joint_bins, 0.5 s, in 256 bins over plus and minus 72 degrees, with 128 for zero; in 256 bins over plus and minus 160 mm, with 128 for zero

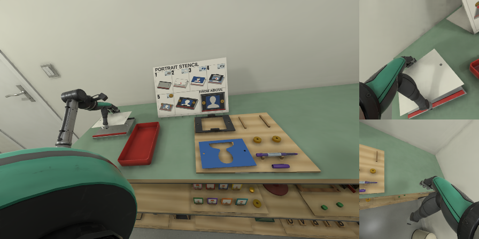R joints 94 52 -49 112 -113 101 -132, 532 -199 242, 0 0 -100, 100 0 0, 96, tips 15 -12 123, 21 106 124, 4 106 125, -13 107 122, -28 104 102. L joints -8 52 68 88 50 -85 -5, 307 740 69, 1 -2 -100, -78 -63 0, 96, tips 16 21 118, 21 -116 118, 4 -114 121, -13 -115 118, -32 -108 100. Torso joints 171. Base. Head 41 26. Camera 166 60 409, 56 59 -58, 64 -76 -14

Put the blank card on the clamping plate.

128 128 128 128 128 128 128 255 128 128 128 128 128 128 128 128 128 128 128 128 128 128 128 128 125 126 127 127 132 126 255 128 128 128 128 128 128 128 128 128 128 128 128 128 128 128 128 128 128 128 128 128
